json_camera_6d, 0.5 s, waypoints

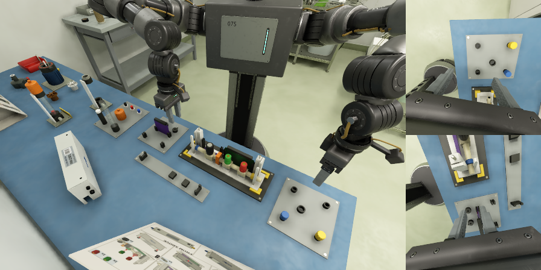R -106 -69 731, 5 68 73, -56 62 -55, 30. L 348 102 544, 4 68 73, -75 51 -43, 84. Base. Camera 623, -4 -68 -73
{"right": {"position": [-0.106, -0.069, 0.731], "rotation": [0.826, 0.384, -0.412, -0.561, 0.623, -0.545], "gripper": 0.030}, "left": {"position": [0.348, 0.102, 0.544], "rotation": [0.662, 0.529, -0.531, -0.749, 0.507, -0.428], "gripper": 0.084}, "base": [0.000, 0.000, 0.000]}

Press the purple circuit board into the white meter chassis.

{"right": {"position": [-0.198, -0.095, 0.787], "rotation": [0.826, 0.387, -0.409, -0.561, 0.624, -0.544], "gripper": 0.030}, "left": {"position": [0.348, 0.102, 0.544], "rotation": [0.662, 0.529, -0.531, -0.749, 0.506, -0.428], "gripper": 0.084}, "base": [0.000, 0.000, 0.000]}
